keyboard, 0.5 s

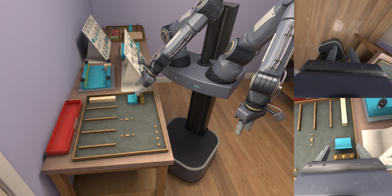R -55 624 874, -61 79 -8, -12 1 99, 86. L 390 573 517, 0 100 0, -90 0 -44, 39. Base. Camera 713, 0 62 78, 100 0 0

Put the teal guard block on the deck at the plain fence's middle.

R> a1 f48 s2 i1
